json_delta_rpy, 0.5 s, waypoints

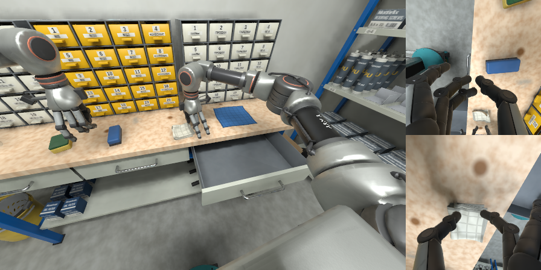R 647 -163 905, 7 2 -100, -97 -25 -7, 36, tips 0 -33 145, 23 103 129, 0 21 147, -23 102 129. L 621 224 1012, 0 1 -100, 99 -11 0, 7, tips 0 13 145, 23 -51 147, 0 -11 147, -23 2 139. Base. Camera 129 -29 1304, 70 -26 -66, -35 -94 0

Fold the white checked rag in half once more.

{"right": {"position": {"x": -1.3, "y": -1.6, "z": -2.2}, "rotation": {"roll": -0.2, "pitch": 0.7, "yaw": -1.0}, "grip": 0.17, "thumb": {"thumb_x": 0.0, "thumb_y": 10.9, "thumb_z": 0.0}, "index": {"index_x": 0.0, "index_y": -0.5, "index_z": 1.0}, "middle": {"middle_x": 0.0, "middle_y": -4.0, "middle_z": -0.2}, "ring": {"ring_x": 0.0, "ring_y": -0.4, "ring_z": 0.8}}, "left": {"position": {"x": 0.0, "y": -0.1, "z": 0.0}, "thumb": {"thumb_x": 0.0, "thumb_y": -0.6, "thumb_z": -0.6}, "index": {"index_x": 0.0, "index_y": -0.1, "index_z": 0.1}, "middle": {"middle_x": 0.0, "middle_y": 0.1, "middle_z": 0.0}, "ring": {"ring_x": 0.0, "ring_y": -0.6, "ring_z": 0.2}}, "base": {"forward": 0.1, "left": 0.0, "turn_left": 0.0}}
